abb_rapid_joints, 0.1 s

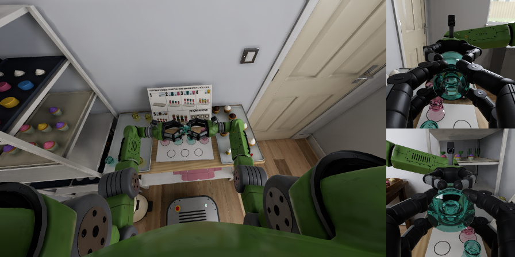R joints 11 -18 69 28 132 -125 33, 473 -21 238, 1 100 1, 100 -1 0, 28, tips 19 -23 146, 18 21 146, -18 22 146, -18 -22 146. L joints 11 -17 81 9 130 -125 27, 474 20 240, 0 -100 0, -100 0 0, 8, tips 20 13 145, 18 -11 146, -18 -17 146, -18 21 146. Torso joints 760. Base. Camera 103 -7 814, 54 -5 -84, -9 -100 0
T_ROB_R: MoveAbsJ [10.8,-17.8,68.9,28.2,132.4,-124.7,32.9], vmax, fine, tool0;
T_ROB_R: g_MoveTo 28.1;
T_ROB_R: Set_thumb [18.8,-23.0,146.0];
T_ROB_R: Set_index [18.4,21.1,145.6];
T_ROB_R: Set_middle [-18.4,21.7,145.9];
T_ROB_R: Set_ring [-18.4,-22.2,146.0];
T_ROB_L: MoveAbsJ [10.6,-16.9,81.3,8.8,130.3,-124.7,26.7], vmax, fine, tool0;
T_ROB_L: g_MoveTo 8.4;
T_ROB_L: Set_thumb [19.5,13.2,145.0];
T_ROB_L: Set_index [18.4,-11.1,145.8];
T_ROB_L: Set_middle [-18.4,-17.2,146.0];
T_ROB_L: Set_ring [-18.4,20.7,146.2];
Set_torso [759.8];
Set_base [0.0,0.0,0.0];

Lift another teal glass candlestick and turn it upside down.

T_ROB_R: MoveAbsJ [10.9,-17.8,68.8,28.1,132.5,-124.6,32.9], vmax, fine, tool0;
T_ROB_R: g_MoveTo 13.1;
T_ROB_R: Set_thumb [18.1,-10.1,141.9];
T_ROB_R: Set_index [18.4,4.3,139.7];
T_ROB_R: Set_middle [-18.4,1.9,139.0];
T_ROB_R: Set_ring [-18.4,-2.2,139.0];
T_ROB_L: MoveAbsJ [10.7,-16.9,81.2,8.7,130.7,-125.0,26.7], vmax, fine, tool0;
T_ROB_L: g_MoveTo 16.2;
T_ROB_L: Set_thumb [18.5,24.8,145.5];
T_ROB_L: Set_index [18.4,-20.6,145.2];
T_ROB_L: Set_middle [-18.4,-22.7,145.0];
T_ROB_L: Set_ring [-18.4,23.2,145.2];
